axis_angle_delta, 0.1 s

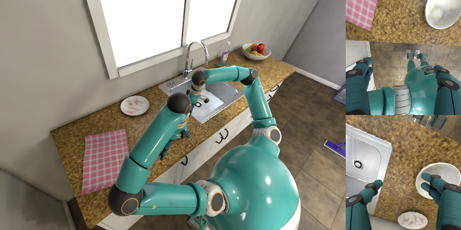R 474 -59 1060, 10 -5 -99, -41 91 -9, 83, tips 0 -54 146, 12 46 147, -12 46 147. L 301 219 1159, 0 0 -100, 0 -100 0, 126, tips 0 75 145, 12 -74 147, -12 -74 147. Camera 60 464 1722, 49 -45 -74, -64 -77 5

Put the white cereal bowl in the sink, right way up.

right position: -0.8 1.2 -0.5; rotation: -0.12 -0.17 0.98 8.7; gripper: 6.6; thumb: 0.0 0.8 0.0; index: 0.0 -1.2 0.0; middle: 0.0 -1.2 0.0
left position: 0.0 0.0 0.0
